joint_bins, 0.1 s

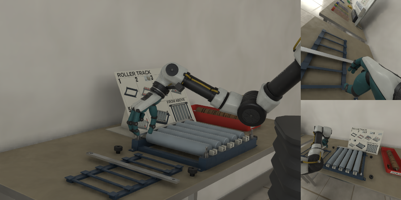R joints 29 26 86 46 -84 -33, 553 -343 114, 0 0 -100, 83 56 0, 39, tips 15 20 124, 24 74 126, 6 74 125, -10 40 66, -21 39 59. Torso joints 428. Base. Camera 378 1199 532, 10 -98 -19, -99 -11 5

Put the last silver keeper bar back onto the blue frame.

132 120 124 126 123 116 103 128 128 128 128 128 128 128 128 128 128 128 128 128 128 128 128 128 128 128
